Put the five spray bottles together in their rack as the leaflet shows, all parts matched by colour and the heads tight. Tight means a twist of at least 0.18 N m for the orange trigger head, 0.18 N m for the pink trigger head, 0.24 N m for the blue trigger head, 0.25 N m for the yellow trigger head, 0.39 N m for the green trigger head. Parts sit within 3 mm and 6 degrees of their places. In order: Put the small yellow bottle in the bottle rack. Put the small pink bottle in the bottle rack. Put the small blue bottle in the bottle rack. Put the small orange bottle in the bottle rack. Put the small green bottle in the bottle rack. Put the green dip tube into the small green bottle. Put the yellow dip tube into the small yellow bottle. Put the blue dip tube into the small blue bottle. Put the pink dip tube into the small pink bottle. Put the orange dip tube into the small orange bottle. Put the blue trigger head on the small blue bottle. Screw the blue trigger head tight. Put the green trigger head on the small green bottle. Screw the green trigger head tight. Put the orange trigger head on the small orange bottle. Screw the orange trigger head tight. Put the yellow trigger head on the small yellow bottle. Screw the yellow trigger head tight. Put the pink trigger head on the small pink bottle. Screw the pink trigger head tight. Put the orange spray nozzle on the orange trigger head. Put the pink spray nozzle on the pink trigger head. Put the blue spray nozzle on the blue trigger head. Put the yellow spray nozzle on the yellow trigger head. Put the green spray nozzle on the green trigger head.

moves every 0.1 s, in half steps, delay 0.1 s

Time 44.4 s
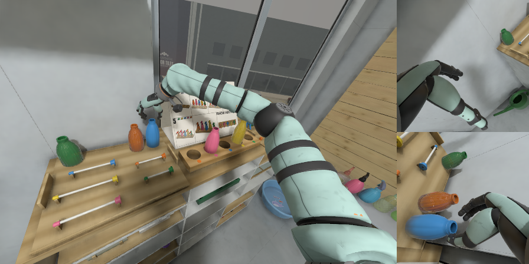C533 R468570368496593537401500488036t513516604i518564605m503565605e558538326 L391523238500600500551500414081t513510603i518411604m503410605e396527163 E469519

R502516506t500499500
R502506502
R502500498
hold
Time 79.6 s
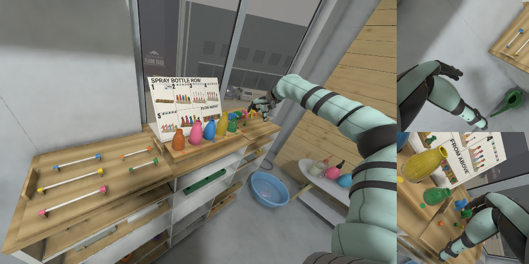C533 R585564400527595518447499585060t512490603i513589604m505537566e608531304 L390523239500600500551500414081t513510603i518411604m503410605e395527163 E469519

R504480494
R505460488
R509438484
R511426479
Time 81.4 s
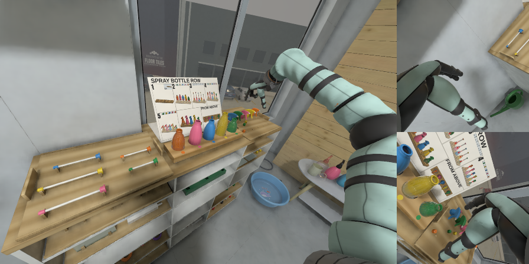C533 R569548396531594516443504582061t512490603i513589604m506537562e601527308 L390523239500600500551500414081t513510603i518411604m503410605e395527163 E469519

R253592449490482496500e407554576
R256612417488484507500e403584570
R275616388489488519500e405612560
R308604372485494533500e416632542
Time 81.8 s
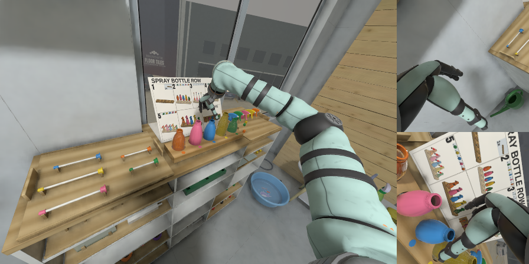C533 R511572378530594512433512573061t512490603i513589604m506537562e577546325 L390523239500600500551500414081t513510603i518411604m503410605e395527162 E469519

R348582371482502543500e431640519
R391558385480512545500e444638501
R430536407480518543500e457626486
R459520434482518537500e471604479
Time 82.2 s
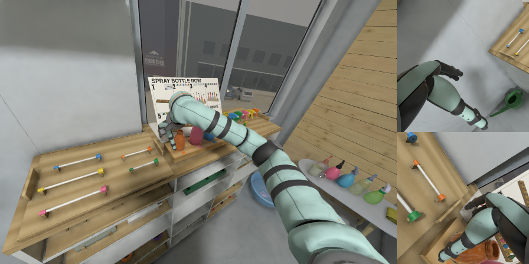C533 R481589350501600497434503575061t512489603i513589604m506537562e564575326 L390523239500600500551500414081t513510603i518411604m503410605e395527163 E469519

R480508461485516529500e483570481
R493504480491510516500e489538488
Re494514496
R500498498
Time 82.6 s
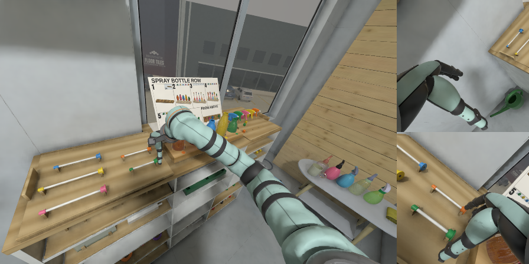C533 R476591342483598488442500581061t512489603i513589604m506537562e563584323 L390523239500600500551500414081t513510603i518411604m503410605e395527163 E469519

hold
R502496498
Rt500508501i500493501
R504498498t500511498i500486494
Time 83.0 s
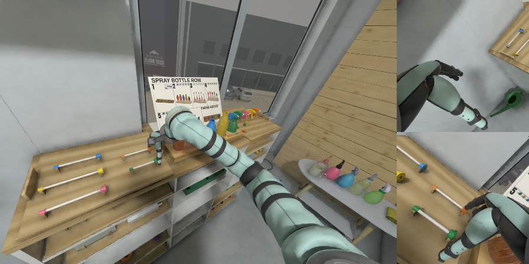C533 R476591342483598488442500581058t513491604i513587604m506537562e562584323 L390523239500600500551500414081t513510603i518411604m503410605e395527163 E469519

R502504498t500514493i500483488
R502512498t500513487i500488488
R502516498t501510489i501490493
Rt501510493i501490498
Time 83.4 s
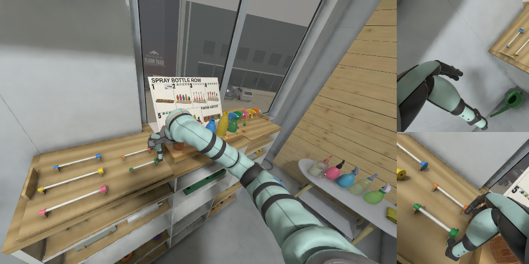C533 R476593342483598488442500581033t513507595i513569593m506537562e563585323 L390523239500600500551500414081t513510603i518411604m503410605e395527163 E469519

R504500498t501509497i501490499
Rt500506499i500495500
Ri501496500
Ri500498500
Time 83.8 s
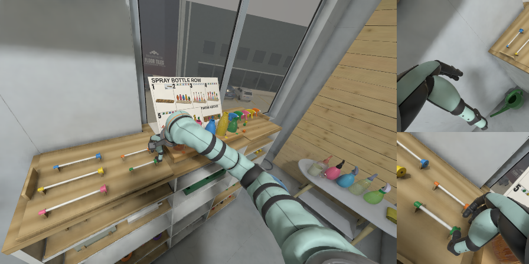C533 R476594342483598488442500581018t514517591i514558592m506537562e563586322 L390523239500600500551500414081t513510603i518411604m503410605e395527163 E469519

Rt500501500
R504498500t501504500
Rt500502500
Rt500502499i500497499
Rt500502500i500499500
Rt500502500i500498500
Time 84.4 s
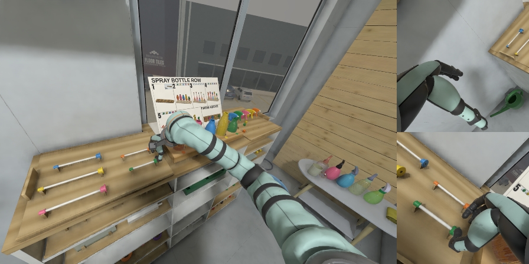C533 R476594342483598488442500581013t514521590i514556591m506537562e564586322 L390523239500600500551500414081t513510603i518411604m503410605e395527163 E469519

Ri500501500
R502498498502500502500
R504498494508500506500
R506498490517500511500
R505500488525500517500
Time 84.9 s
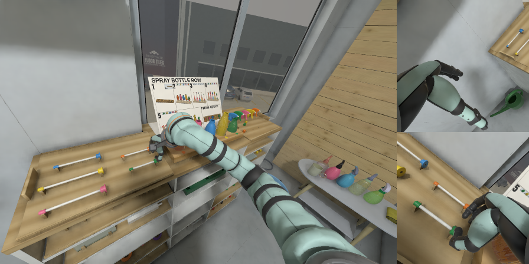C533 R476594341481598491442497581012t514522590i514556591m506537562e565587322 L390523239500600500551500414081t513510603i518411604m503410605e396527163 E469519

R503500488525498517500
R504500490519498513500
R504500494510500508500
hold
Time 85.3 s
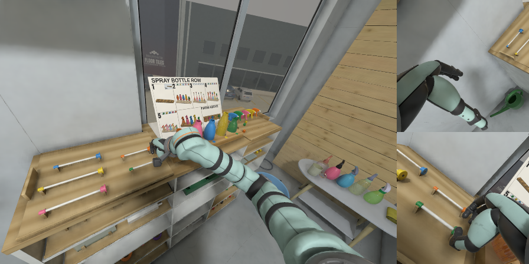C533 R477594340469595507443475578012t514522590i514556591m506537562e570595317 L390523239500600500551500414081t513510603i518411604m503410605e395527163 E469519

R502498498500500502500
hold
hold
R500502500
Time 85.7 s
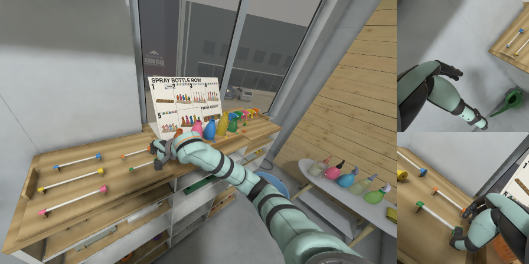C533 R477595340468594507443474578012t514522590i514556591m506537562e570595317 L390523239500600500551500414081t513510603i518411604m503410605e395527163 E469519

R496512500
R492522502t500501500i500499500
R490530502t500503499i500497499m500500498
R490528502t500501500i500499500m499500500
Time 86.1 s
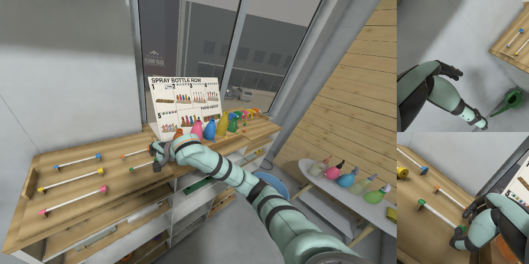C533 R475599340468594507443474578011t514523590i514556591m506537562e569598315 L390523239500600500551500414081t513510603i518411604m503410605e395527163 E469519

R494520500t500503499i500498499m500500499
R498510498t501503501i501496501m500500501
hold
Rt500503501i500496501
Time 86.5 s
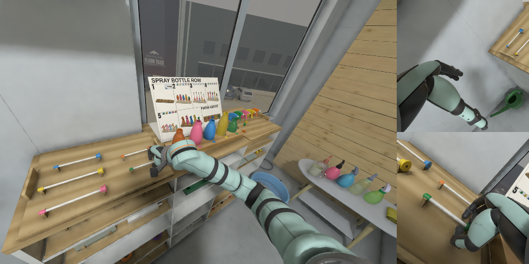C533 R474603340468594508443474578007t514525590i515554591m505537560e569600315 L390523239500600500551500414081t513510603i518411604m503410605e395527163 E469519

Ri500495500
Rt500502500i500495500
Rt500502500i501495500
Rt500503500i501495500
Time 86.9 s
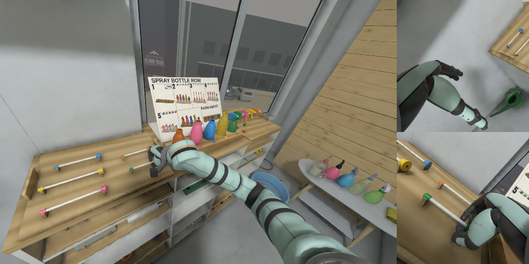C533 R474603340468594508443474578001t514528591i515547592m506537560e569600315 L390523239500600500551500414081t513510603i518411604m503410605e395527163 E469519

Rt500504499i500500499
Rt500505499
Rt500500499i500497499
Rt501502498i501494498m500499500
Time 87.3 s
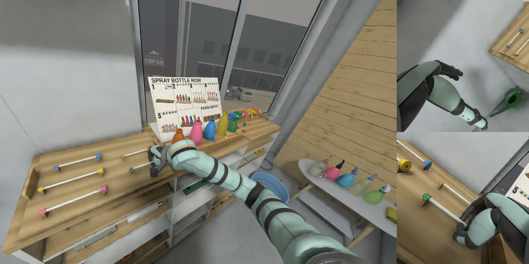C533 R474603340468594508443474578000t514531591i516547592m505537560e569600315 L390523239500600500551500414081t513510603i518411604m503410605e395527163 E469519

Rm500500498
R502494500m500500498
R502484498m500500498
R506466498t500503499m500500498
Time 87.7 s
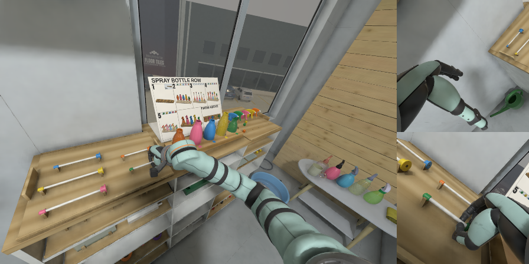C533 R474602340468594507443474578000t515530590i516545592m506537559e569600315 L390523239500600500551500414081t513510603i518411604m503410605e395527163 E469519

R512452497504498500500t500502499i500498499
R528450493510494496500
R552452490516490491500
R574460493522488489500e564478493
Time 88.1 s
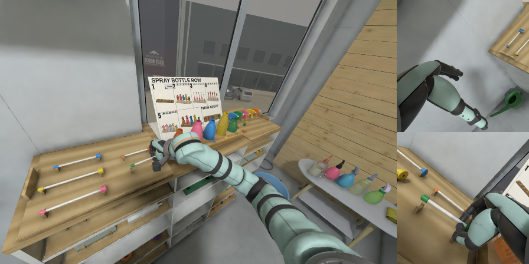C533 R477594340469594510441472576000t515530590i516545592m506537557e570595317 L390523239500600500551500414081t513510603i518411604m503410605e396527163 E469519

R588466500527484487500
R593470514531482485500
R591470530531482485500
R588468542531484485500t500503499
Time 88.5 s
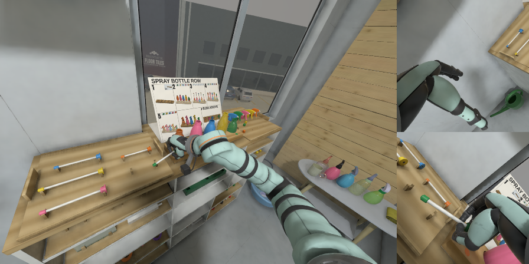C533 R497586343475592529429462559000t515530590i516545592m506537557e593588313 L390523239500600500551500414081t513510603i518411604m503410605e395527163 E469519

R586466546531484485500e572476463
R584466548531482485500m500500499e562482459
R584468550531482485500e554484460
R584468550533484485500
